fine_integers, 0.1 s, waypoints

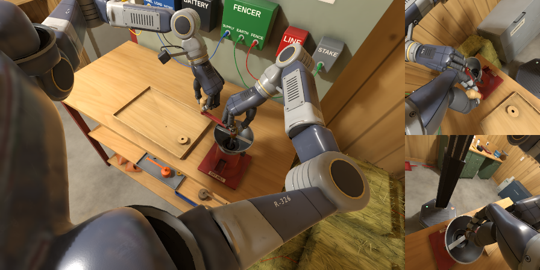R 462 -17 251, -5 -9 -99, -84 54 0, 6, tips 15 35 124, 21 55 126, 4 58 126, -13 57 122, -28 59 109. L 437 118 263, -1 11 -99, -15 98 11, 15, tips 15 -30 124, 24 -59 125, 6 -61 125, -10 -43 56, -22 -41 51. Base. Camera 128 -234 732, 39 44 -81, 79 -62 5
46152,-1654,25121,14687,-26725,799,621,1528,3531,12410,2090,5531,12552,382,5774,12553,-1262,5656,12188,-2772,5892,10923,43726,11828,26286,2348,-31266,-1698,1465,1501,-3041,12427,2355,-5891,12482,574,-6121,12495,-1003,-4339,5563,-2177,-4134,5083,0,0,0

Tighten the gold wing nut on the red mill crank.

46231,-1727,25156,14566,-26779,781,52,1430,3619,12425,2091,5070,12564,382,5174,12553,-1262,5056,12188,-2779,5243,10925,43780,11843,26273,2338,-31265,-1571,79,1701,-5641,11427,2145,-4589,11983,574,-5116,12093,-1035,-4284,5561,-2134,-4134,5079,44,-31,-8
